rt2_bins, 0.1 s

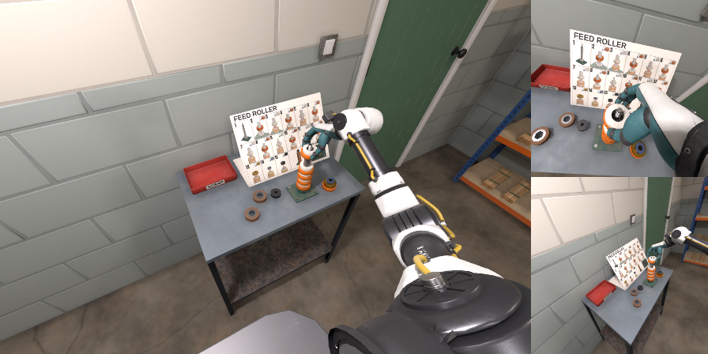R 556 -459 223, 10 41 -91, 97 -24 0, 50, tips 15 14 124, 24 79 125, 6 79 125, -10 42 56, -22 42 51. Base. Head -26 46. Camera 65 -42 753, 61 -30 -73, -45 -90 0

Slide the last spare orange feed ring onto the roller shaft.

0 128 128 124 128 128 128 162 129 128 128 128 128 128 128 128 128 128 128 128 128 128 128 128 128 128 128 128
